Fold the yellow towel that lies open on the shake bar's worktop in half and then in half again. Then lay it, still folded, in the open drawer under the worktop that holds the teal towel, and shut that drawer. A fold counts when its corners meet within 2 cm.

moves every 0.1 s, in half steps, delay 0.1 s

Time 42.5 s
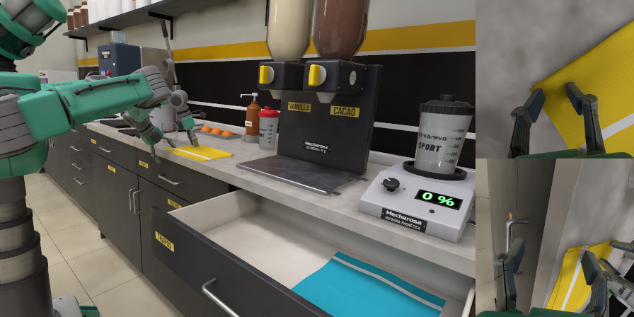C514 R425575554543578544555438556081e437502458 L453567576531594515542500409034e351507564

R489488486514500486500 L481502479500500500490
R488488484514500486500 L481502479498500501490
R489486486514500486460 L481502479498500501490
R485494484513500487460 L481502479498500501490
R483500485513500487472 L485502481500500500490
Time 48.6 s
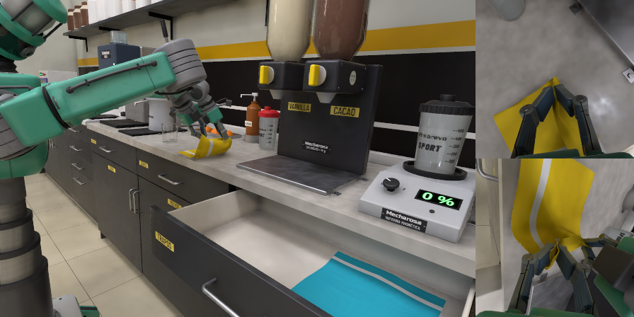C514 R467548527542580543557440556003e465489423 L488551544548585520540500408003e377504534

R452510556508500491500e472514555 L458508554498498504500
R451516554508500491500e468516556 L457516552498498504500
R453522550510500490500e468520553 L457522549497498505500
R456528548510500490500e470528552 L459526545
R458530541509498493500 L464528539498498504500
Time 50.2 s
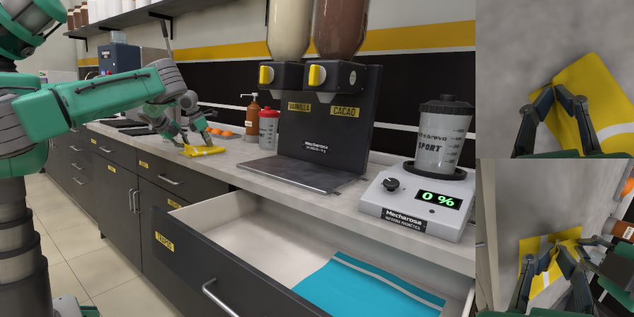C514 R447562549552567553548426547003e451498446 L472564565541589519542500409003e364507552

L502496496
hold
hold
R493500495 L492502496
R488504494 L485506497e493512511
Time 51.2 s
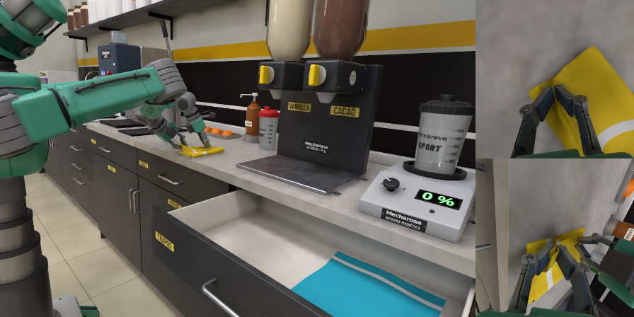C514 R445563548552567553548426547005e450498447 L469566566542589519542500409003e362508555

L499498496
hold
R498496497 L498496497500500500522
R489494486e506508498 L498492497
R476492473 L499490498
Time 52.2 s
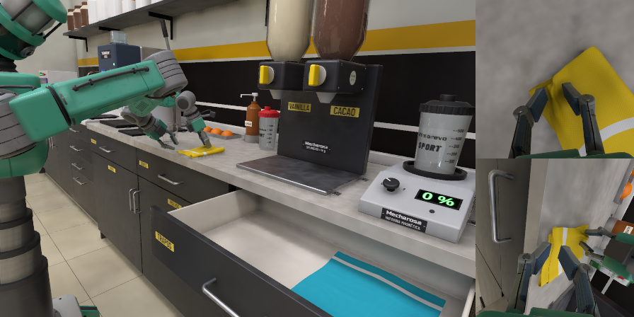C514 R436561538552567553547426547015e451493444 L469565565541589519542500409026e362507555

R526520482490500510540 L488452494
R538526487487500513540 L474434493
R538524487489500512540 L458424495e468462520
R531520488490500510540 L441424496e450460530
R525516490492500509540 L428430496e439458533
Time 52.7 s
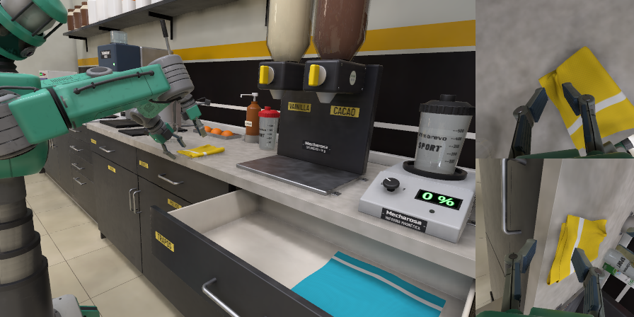C514 R443566534546576546554435553055e456496440 L462550565542589519542500409026e356499558

R513508494494500505540 L421436496e436462532
R503500498498500501540 L416444497e434472532
R499496498500500500518 L412450496
L411454497
L409456498
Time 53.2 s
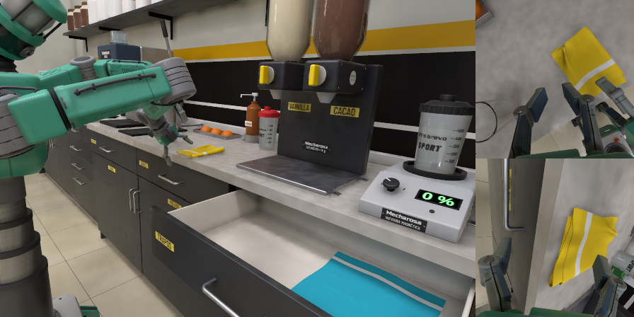C514 R445568534543579544556439556108e458497438 L438534564542589519542500409026e331486569

L406460498e423488522
L405464496e422494521
L406466498e424496517
L409468498e423498512
L413470497e426502510
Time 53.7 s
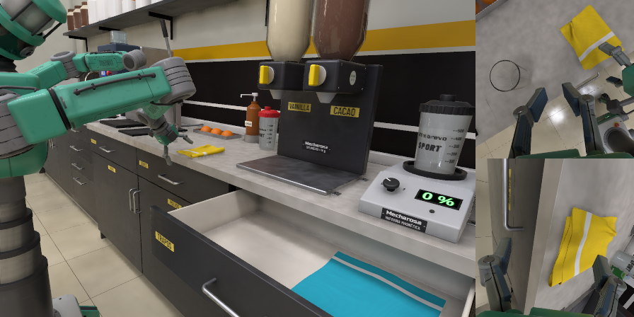C514 R445568534543579544556439556108e458497438 L413524564542589519542500409026e308483574

L421474496e437504507
L433480497e447506504
L462490497
R500498497
L500496497
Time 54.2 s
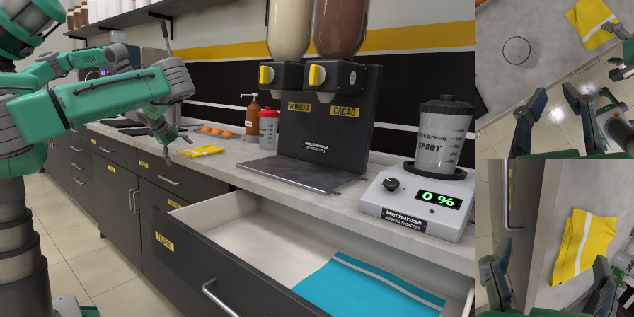C514 R445568534543579544556439556108e458498438 L399521564542589519542499409026e295484575

hold
R500500497
R507512502
R514526504
R514532504
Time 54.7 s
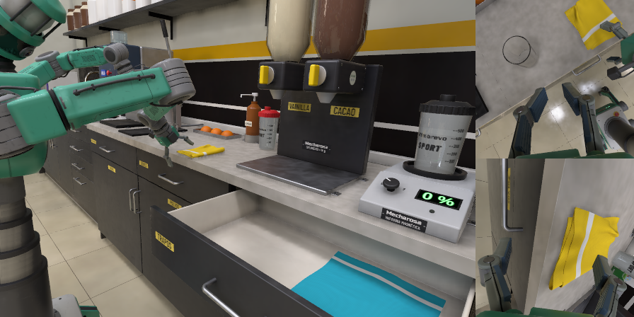C514 R447571534543579544556439556108e458498438 L399520564542589519542500409026e296484575

R510530503e502528509 L500498497
R504524499e502526506
R500516497502500499460
R497502492506500495460
R490490487510500490460
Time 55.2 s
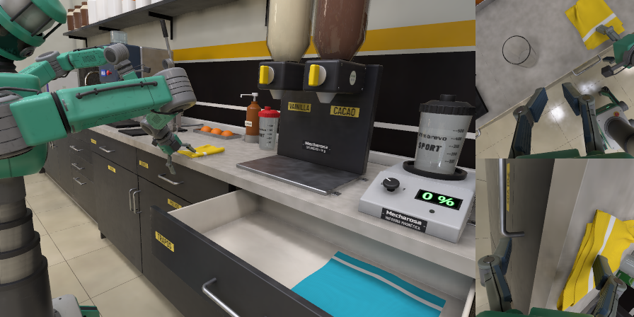C514 R448578535544578544555438555108e459504440 L399521564541589519542500409026e296484575

R486486483511500488500
R484490482510500490460
R484502480508500491460
R485500481508500491460
R484506480507500492460
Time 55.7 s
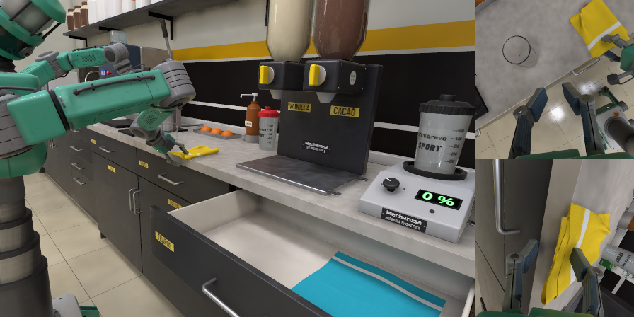C514 R445572532554564555546423545032e458499439 L399520564542589519542500409026e296484575

R485512481505500493467
R486514483505500493500e499512506
R488514484505500493500e499512506
R489504486507500492500e498508507
R494496489507500492500
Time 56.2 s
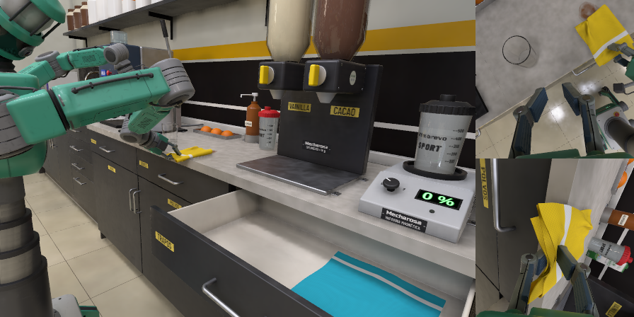C514 R442569529559553560538415538005e458499439 L399521564541589519542500409026e296484575

R497494492505500496500
hold
hold
hold
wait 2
R500472487
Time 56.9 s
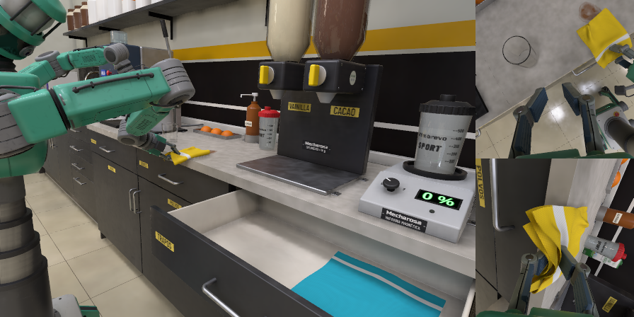C514 R442569528561550562536414535004e458499440 L399521564542589519542500409026e296484575

R500446474500502500500
R498428466502510512500
R499422463501518524500e518464458
R505420458502520529500e521468450
R510426451501522530500e522470447
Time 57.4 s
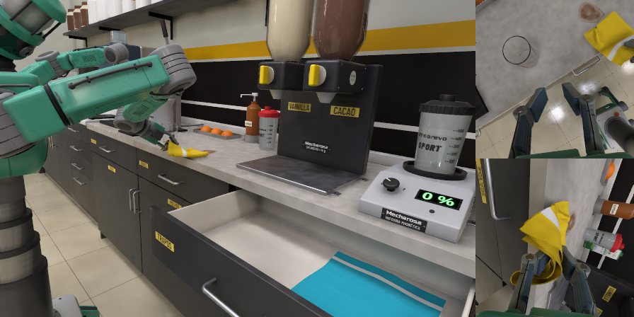C514 R441555522560555558545417532004e460490433 L399521564542589519542500409026e296484575

R517434444501522530500e526476439
R526444436501522530500e531484430
R535458431501522530500e534494424
R541468426502524532500e535504421
R546480426502524532500e534510417
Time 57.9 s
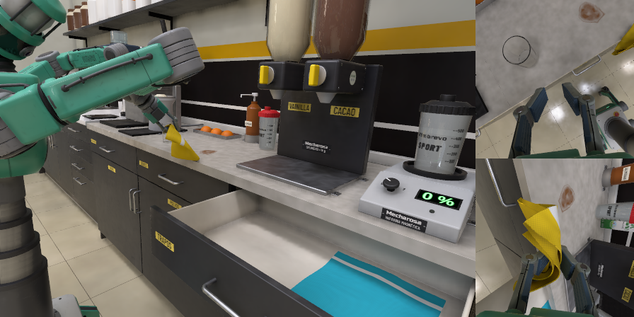C514 R448539505552572547574435518004e469484409 L399521564542589519542500409026e296484575

R547488424501522530500e531516414
R548492426501522530500e529522414
R548496426501522530500e524526415
R548498426501522530500e520528413
R548498426502522532500e513528416
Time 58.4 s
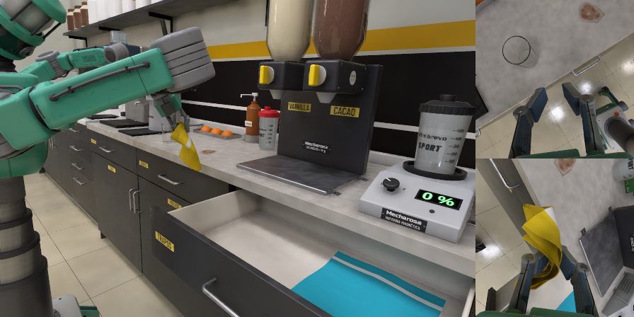C514 R461537485538584539591458500004e476490385 L399521564542589519542500409026e295484575

R550496427501522530500e508528417
R550496427501522530500e504530421
R548498426501522530500e501534420
R548498426501522530500
R548498426501522530500
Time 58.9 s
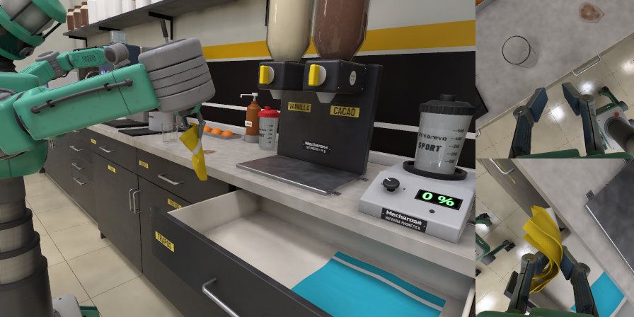C514 R474537466520592534597486480004e477498362 L399521564542589519542500409026e295484575

R548502426501522530500
R548508429501522530500
R545516431501522530500
R540534438501522530500e490538455
R533550445501520530500e490538462
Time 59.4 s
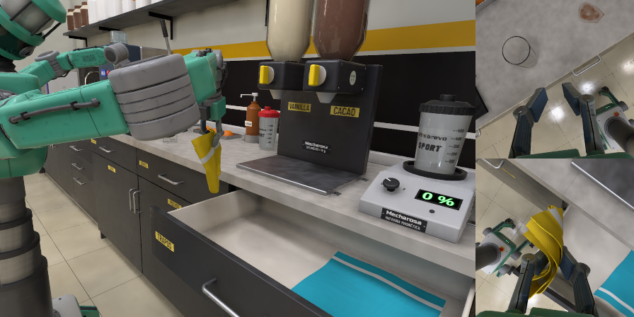C514 R486539448502594533592511462004e474504347 L399521564542589519542500409026e295484575

R523564464501520530500e493536472
R511574481501522527500
R502580496501522527500
R495580504501522527500
R494574505501520527500
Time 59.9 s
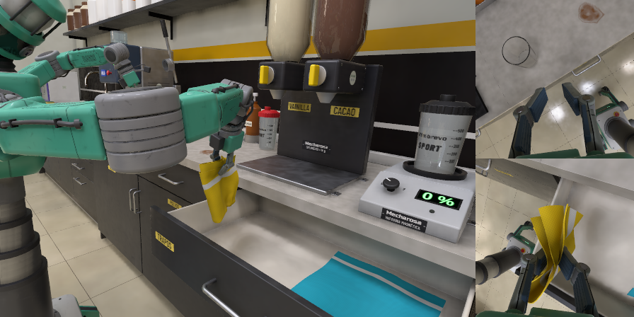C514 R492558440483592536576536446004e472513340 L400520564541589519542500409026e295484575

R492562503502516522500
R496534501502510512500
hold
hold
R496494501500500500500
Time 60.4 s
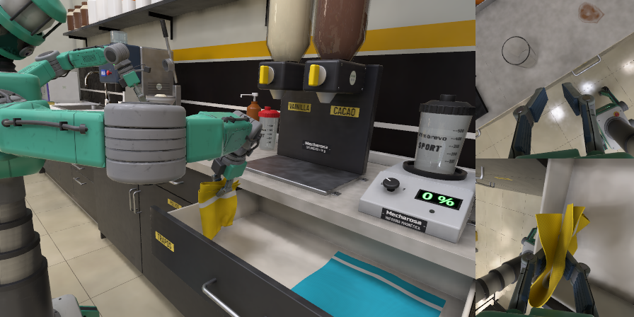C514 R491571440473588540562547438004e472517341 L400520564541589519542500409026e295484575

hold
hold
hold
hold
hold
